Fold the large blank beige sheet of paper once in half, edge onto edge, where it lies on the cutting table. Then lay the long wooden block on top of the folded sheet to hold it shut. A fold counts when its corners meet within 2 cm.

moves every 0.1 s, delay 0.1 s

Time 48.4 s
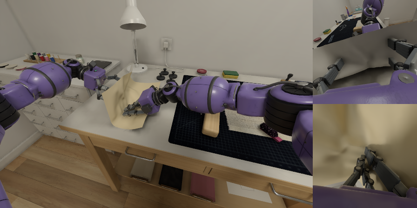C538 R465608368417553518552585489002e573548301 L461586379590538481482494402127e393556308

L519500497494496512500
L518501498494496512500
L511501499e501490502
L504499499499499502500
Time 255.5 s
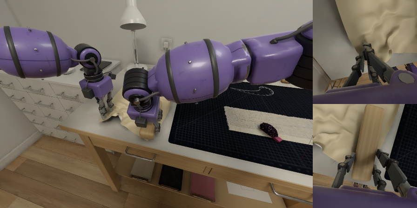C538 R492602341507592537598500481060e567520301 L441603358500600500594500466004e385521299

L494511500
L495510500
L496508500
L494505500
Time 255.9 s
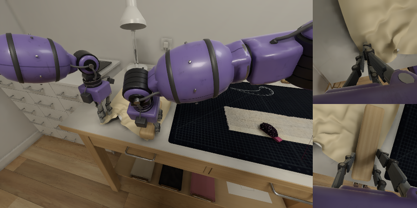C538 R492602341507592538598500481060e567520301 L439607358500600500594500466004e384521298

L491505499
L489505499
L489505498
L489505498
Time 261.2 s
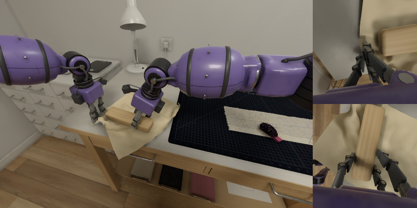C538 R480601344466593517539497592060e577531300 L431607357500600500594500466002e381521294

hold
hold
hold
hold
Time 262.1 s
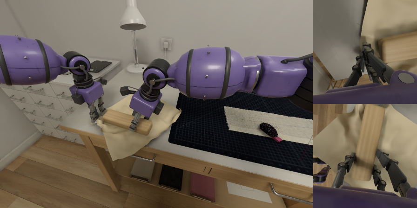C538 R479601342466593514535499594060e576532300 L431607357500600500594500466002e381521294

hold
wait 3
R501503506
R503503513
R505503517
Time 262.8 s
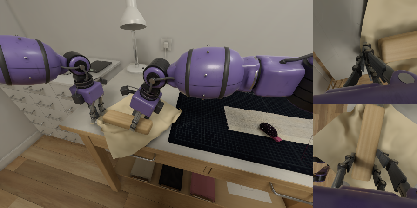C538 R480601344466593512533500594060e576533300 L431607358500600501594500466002e381521294

R506503517
R506502517
R506502518
R505502518
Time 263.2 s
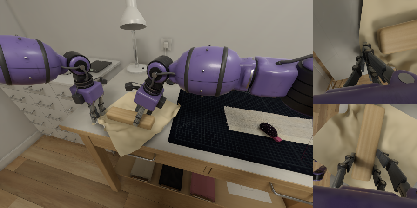C538 R482601351466593512532500595060e575534301 L431607358500600501594501467002e381521294

R505502518
R505502517
R505502517
R505502517
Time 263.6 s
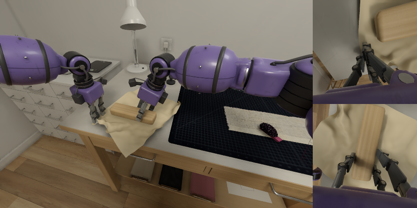C538 R484602358466593512532500595060e573536301 L431607358500600501594500467003e381521294

R506502518
R506502518
R506502517
R504502511
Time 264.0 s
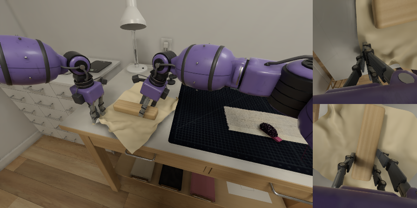C538 R486602365466593512532500595060e570537302 L431607358500600501594500467003e381521294

hold
hold
hold
hold
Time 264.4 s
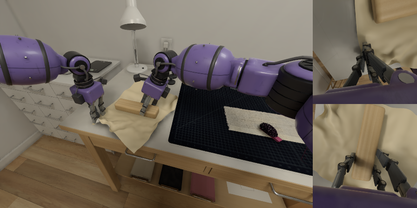C538 R487602366466593512533500594060e570537302 L431607358500600501594500467003e381521294

hold
hold
hold
hold
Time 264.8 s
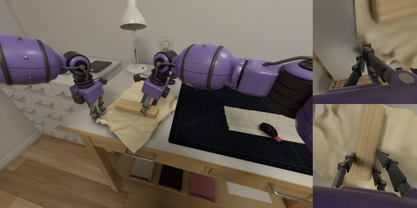C538 R487602366466593512533500594060e570537302 L431607358500600501594500467003e381521294

hold
hold
hold
R499502504500499500500
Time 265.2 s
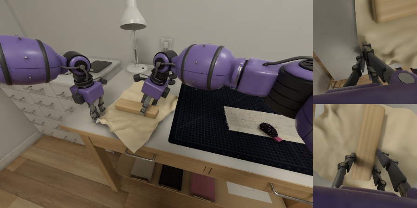C538 R487602366466593512533500594060e570537302 L431607358500600501594500467003e381521294

R499503507500497500500
R499504511500495500500
R499504515500494500500
R498504517500493500500
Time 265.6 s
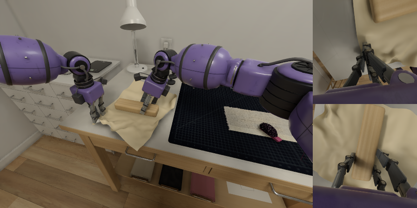C538 R487602370465593509526500597060e566539304 L431607358500600501594500467003e381521294

R498504517501493500500
R497504517501493500500
R497504517500493500500
R496504518500492500500
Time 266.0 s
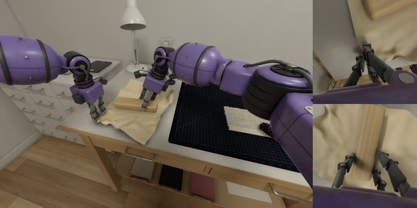C538 R485602376464593505515500599060e557541305 L431607358500600501594500467003e381521295

R495504518501492500500
R494504517501493500500
R495504516501494500500
R497504511501496500500
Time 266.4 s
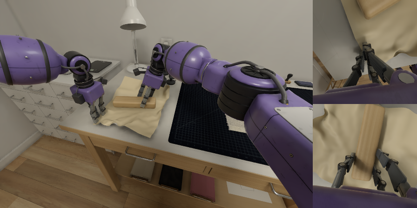C538 R483602382464593501504500600060e543542306 L431607358500600500594500467004e381521295

hold
hold
hold
hold
hold
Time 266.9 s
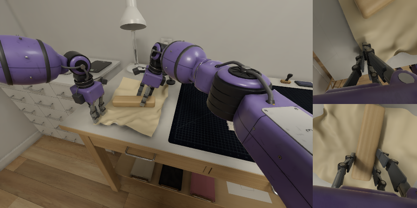C538 R483602383464593501502500600060e540542306 L431607358500600500594500467004e381521295

hold
hold
hold
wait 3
R501493500500501500500
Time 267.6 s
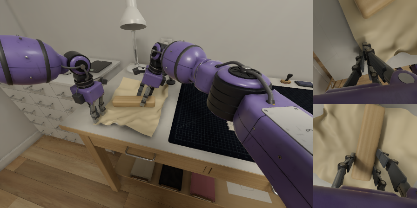C538 R483602383464593501503500600060e540542306 L431607358500600500594500467004e381521295

R501482496500502501500
R500477490500503502500
R498480482500504502500
R497486472500505502500
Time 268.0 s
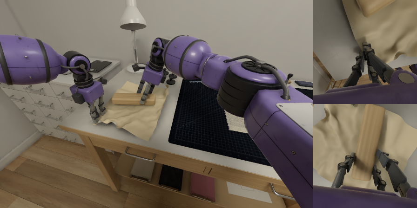C538 R483595380464593503506499600060e551537306 L431607358500600500594500467004e381521294

R497491464500506501500e541488495
R497495458499507501500e538488493
R496495456499507501500e533489492
R496497457499507501500e527489492
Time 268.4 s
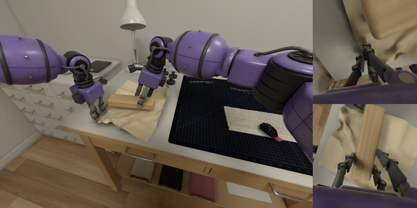C538 R482592364464593508517498599060e569532302 L431607358500600500594500467004e381521294

R496498460499506501500e522489492
R496504467498506501500
R497509475499505500500
R498514484499503500500
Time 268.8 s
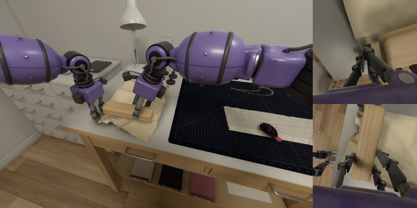C538 R480593348465593511527499596060e576529300 L431607358500600500594500467004e381521294

R499516492499502500500
R500515497
R499512499
R500512500
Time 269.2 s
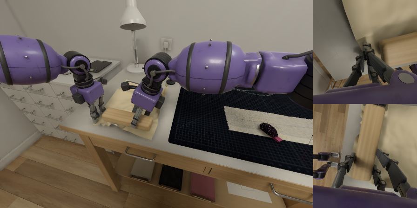C538 R480599344464593511529500596060e577532300 L431607358500600500594500467004e381521294

R500514501
R500511501
hold
hold
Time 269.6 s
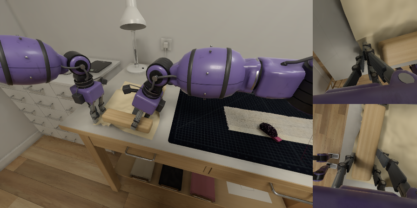C538 R480601344463592511529500596060e577534300 L431607358500600500594500467004e381521295

hold
hold
hold
hold
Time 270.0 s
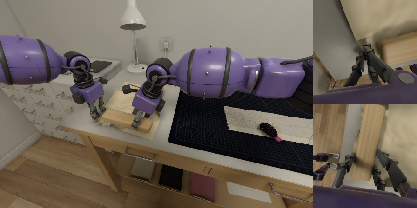C538 R480601344464592511529500596060e577533300 L431607358500600500594500467004e381521295

hold
hold
hold
hold
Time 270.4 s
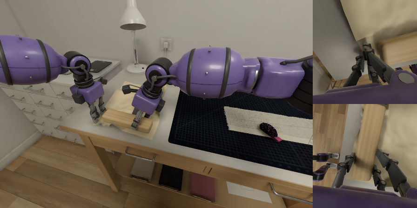C538 R480601344464593511529500596060e577533300 L431607358500600500594500467004e381521295

hold
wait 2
R503497500500501499500
R506487500500503499500
R506479502500506500500
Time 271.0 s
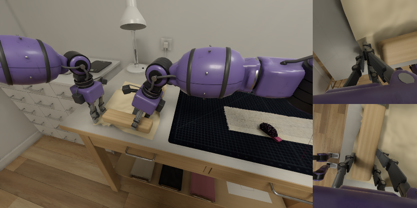C538 R481600344465593512531499595060e578531299 L431607358500600500594500467004e381521294

R507478505500509501500
R510480511500517501500e504482496
R512483516500525501500e502479496
R512486520500531501500
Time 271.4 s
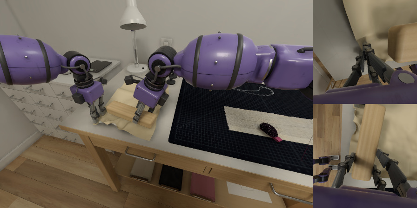C538 R485591347468593519550500587060e579524297 L431607358500600500594500467004e381521294

R512488523500535501500
R508491526500537501500
R503494527501537500500
R498497529501537500500
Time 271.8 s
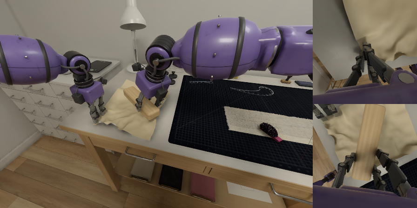C538 R489587357482593532587501549060e573518299 L431607358500600500594500467004e381521294

R496498529501537501500
R495499529501537501500
R495500528501534500500
R496500517501521500500
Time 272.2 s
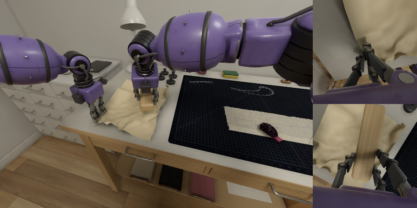C538 R488586369502593537600500494060e555518303 L431607358500600500594500467004e381521294

R498499506
L500505499
R501499500501500500500
R500500500e498496500
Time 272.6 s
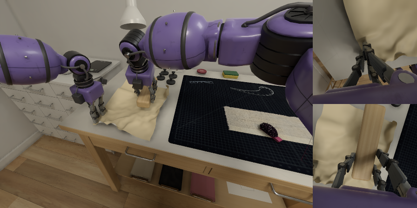C538 R487586372506593537598501482060e553518303 L431607358500600500594500467003e381521294

hold
hold
hold
hold
R505509508501501499500
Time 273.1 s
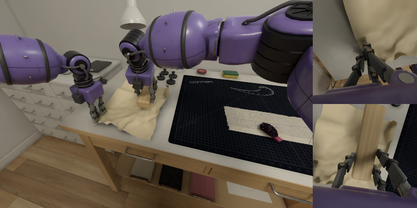C538 R487586372506593537598501482060e553517303 L431606358500600500594500467004e381521294

R511519516501502499500
R513523518500502500500
R511519515500502500500
R506516509
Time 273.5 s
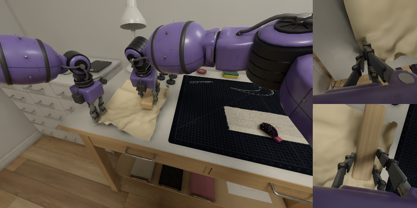C538 R492594378507593536598500480060e552524304 L431606357500600500594500467004e381521294

R503514506
R504512504
R505509503
R507505504
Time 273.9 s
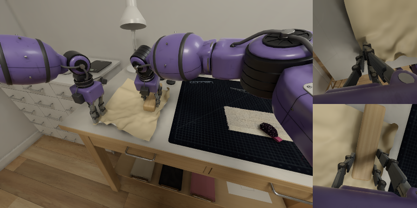C538 R494600380508593536598500479060e552527305 L431606358500600500594500467004e381521294

R509503505500501500500
R511502506
R512501507
R512501507
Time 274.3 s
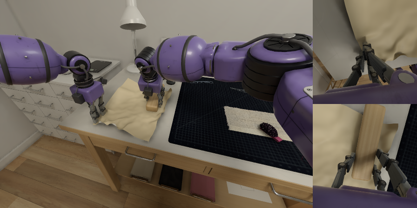C538 R498601382508593535598500478060e554528305 L431607358500600500594500467004e381521294

R512501506
R512501506502501500500
R512501507
R512501507
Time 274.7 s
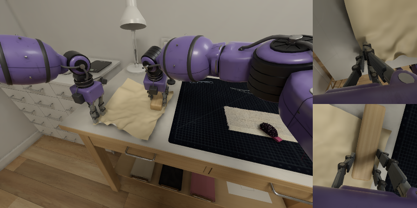C538 R503601385508593535597500477060e557528305 L431607358500600500594500467004e381521294

R512502507
R512502507
R508503506501500500500
R505504504500500500500
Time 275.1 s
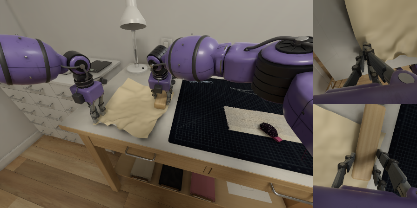C538 R508601387508593535597500477060e559529304 L431607358500600500594500467004e381521294

R503506503
hold
hold
hold
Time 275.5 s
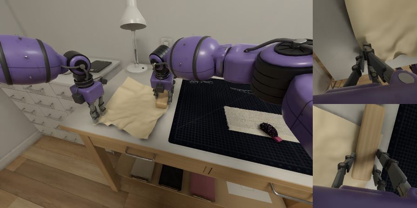C538 R509602388508594534597500477060e559529305 L431607358500600500594500467004e381521294

hold
hold
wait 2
R499493500
R498482497503500499500
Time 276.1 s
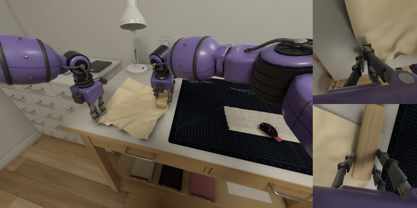C538 R509601387508594534597500477060e559529304 L431606358500600500594500467004e381521294

R493476489
R487480479501501500500
R482488469501502500500
R478493461501503500500e502484497
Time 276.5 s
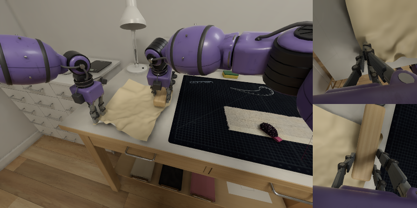C538 R504593379509592537597500475060e562522303 L431606358500600500594500467004e381521294

R476496455500503500500e498482497
R474497454499503500500
R474499453499503500500
R474499454500503500500
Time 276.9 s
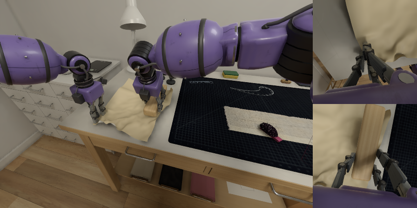C538 R493592359511592537596500470060e561516301 L431607358500600500594500467004e381521294

R478503459500503500500
R481507468500502500500
R487513479501501499500
R493516489
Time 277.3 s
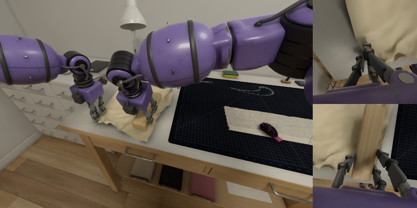C538 R485595345513592537594500467060e556515302 L431607358500600500594500467004e381521294

R497516495
R498514498
R499512500e498503501
R500511501 L499505499
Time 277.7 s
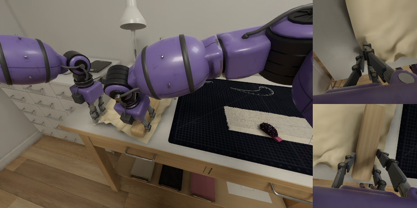C538 R485601343513592537594500467060e555518303 L431607358500600500594500467004e381521294

R500508500 L496505500500499500500
L492505501500498500500
L489505501500498501500
L488505502500498501500
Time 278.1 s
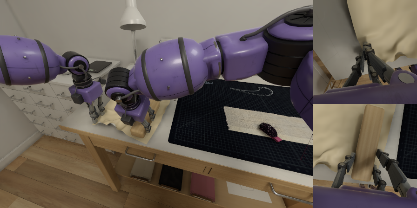C538 R484602343512592537595500467060e555518303 L429607358500600500595500469004e381521294

L488505502500498501500
L487505502500498501500
L487505502500498501500
L487505502500498501500
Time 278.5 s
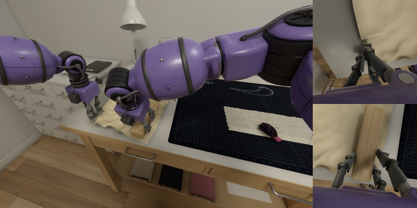C538 R484602343512592537595500468060e554518303 L426607359501600500596499472005e380521293

hold
hold
hold
hold
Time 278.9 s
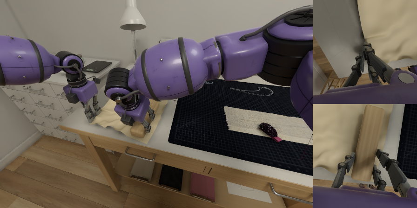C538 R484602343512592537595500468060e554518303 L425607359501600500596499472005e379521292

hold
hold
hold
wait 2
R501499502 L495495501500499500500
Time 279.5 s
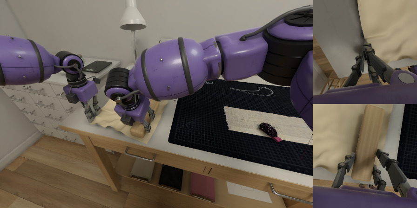C538 R484602343512592537595500468060e554518303 L425607359501600500596499472005e379521292

R501491502500501500500 L494486502499499498500
R500484502 L497479505500500494500
R501481502500500500500 L498478507501500491508
R501482504 L498479514502498486500
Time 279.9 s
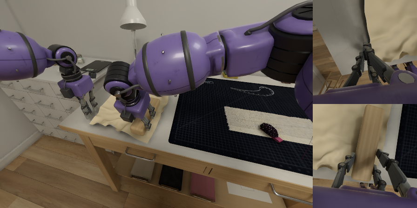C538 R485597344512592536594500467060e556516302 L423599361509600500596491473004e378519288

R499484508500500500500 L497481521504497480518
R498488513 L497483528506496475500
R497492516 L498484532507495472517
R497494519 L499487533507494472500
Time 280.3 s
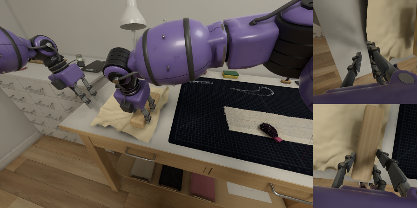C538 R484592349512593535594500467060e555515302 L422591372543590508589460477030e376520286

R497495521 L501491533506494473511
R497496523 L504498532504493475500e509510517
R497496523 L507504531503492476511
R497496522e488500501 L510507531503492477500
